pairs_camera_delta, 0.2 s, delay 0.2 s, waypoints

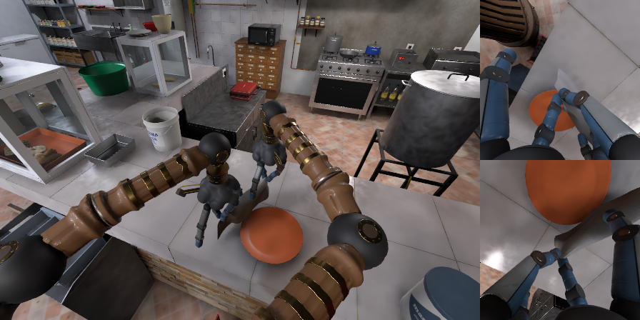R 108 67 859, 1 76 65, -85 -34 41, 0, tips 0 -10 181, 115 0 177, -2 8 183, -116 0 177. L -63 187 722, 0 76 65, -85 -34 41, 0, tips 0 10 182, 116 0 177, 0 -6 182, -116 0 177. Camera 771, -1 -76 -65

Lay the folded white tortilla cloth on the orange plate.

R: position x=+22 y=+21 z=+4 rotation rx=-0.3 ry=-0.8 rz=-0.2 thumb thumb_x=+0 thumb_y=+18 thumb_z=-10 index index_x=+0 index_y=+0 index_z=+0 middle middle_x=+2 middle_y=-26 middle_z=-14 ring ring_x=+0 ring_y=+0 ring_z=+0 | L: position x=+22 y=+22 z=+4 rotation rx=+0.1 ry=-0.2 rz=-0.2 thumb thumb_x=+0 thumb_y=-19 thumb_z=-11 index index_x=+0 index_y=+0 index_z=+0 middle middle_x=-1 middle_y=+25 middle_z=-14 ring ring_x=+0 ring_y=+0 ring_z=+0
